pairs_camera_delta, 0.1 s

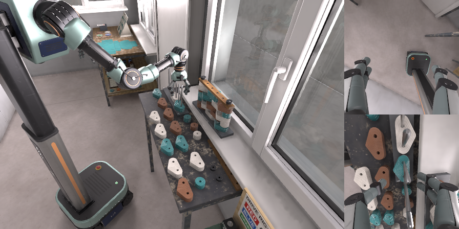R 41 -129 1200, 1 78 62, 95 -19 23, 65, tips 0 -41 145, 12 40 147, -12 40 146. L -619 -407 1483, 0 78 62, 78 39 -49, 126, tips 0 75 145, 12 -74 147, -12 -74 147. Base. Camera 782, 0 -78 -62

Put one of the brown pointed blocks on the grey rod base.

R: position x=-2 y=-31 z=-25 rotation rx=+0.0 ry=+0.0 rz=+0.1 grip=+1 thumb thumb_x=+0 thumb_y=+0 thumb_z=+0 index index_x=+0 index_y=+0 index_z=+0 middle middle_x=+0 middle_y=+0 middle_z=+0 | base forward=+0 left=+0 turn_left=+0.0
